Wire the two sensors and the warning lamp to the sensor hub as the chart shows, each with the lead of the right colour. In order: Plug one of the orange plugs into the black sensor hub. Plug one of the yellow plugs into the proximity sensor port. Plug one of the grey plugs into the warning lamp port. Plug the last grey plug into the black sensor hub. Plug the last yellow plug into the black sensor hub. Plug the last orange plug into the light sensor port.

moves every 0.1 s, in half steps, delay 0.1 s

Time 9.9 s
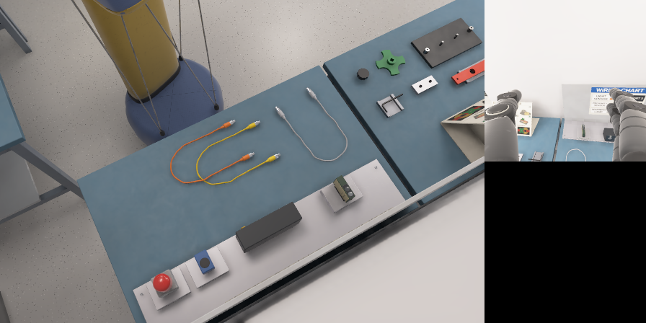C570 R562650421556523420417511445152t500408677i515590678m485590678e448551458

R499498504
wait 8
R499498502t500501500i500499500m500499500
R496506499503500500500t500509500i500491500m500491500
R490518497507500500500t500512500i500488500m500488500
R485534491520498503500t500511499i500489499m500489499
R479544484535498507500t500508499i500490499m500490499e459496396
R477544480548496509500t500506500i500489500m500489500e437494378
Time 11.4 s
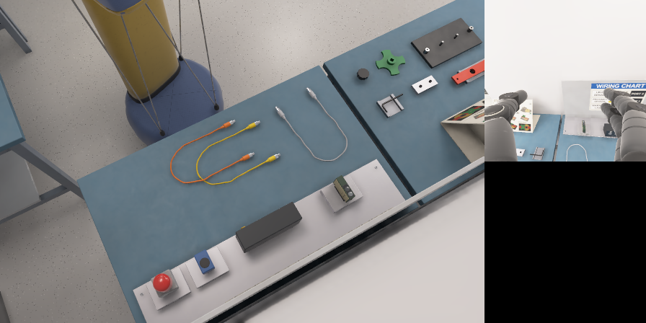C570 R561654420556529422417514446135t500420677i515578678m485578678e447551452

R477540480553496510500t500506500i500488500m500488500e426502360
R478538483554496511500t500506500i500488500m500488500e426520340
R481540483557496514500t500507500i500488500m500488500e429538330
R482542481560496514500t500508500i500488500m500488500e431552328
R480550480561498512500t500509500i500488500m500488500e435566332
